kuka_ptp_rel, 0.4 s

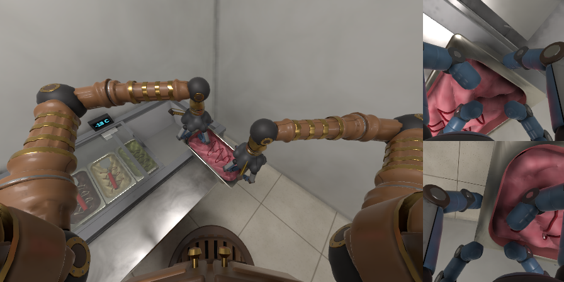R joints 55 86 -99 145 77 -85 78, 424 -153 941, 6 6 -100, 97 23 7, 46, tips 0 -31 177, 35 0 132, 0 34 132, -34 0 132. L joints 32 90 -91 117 82 -96 -57, 595 71 999, 12 13 -98, 78 60 18, 46, tips 0 31 174, 34 0 132, 0 -34 132, -34 0 132. Torso joints 306. Head -1 51. Camera 113 -2 1545, 63 -1 -78, -2 -100 0

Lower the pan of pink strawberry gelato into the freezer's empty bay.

R: PTP_REL {A1 -1.55, A2 -0.51, A3 1.38, A4 -1.26, A5 -1.40, A6 1.17, A7 0.15}
R: GRIP(43.9)
R: SET_thumb({thumb_x 0.0, thumb_y 2.4, thumb_z -2.1})
L: PTP_REL {A1 -2.21, A2 -0.62, A3 -0.44, A4 1.49, A5 -0.31, A6 -0.61, A7 3.85}
L: GRIP(35.6)
L: SET_thumb({thumb_x 0.0, thumb_y -5.5, thumb_z -1.9})
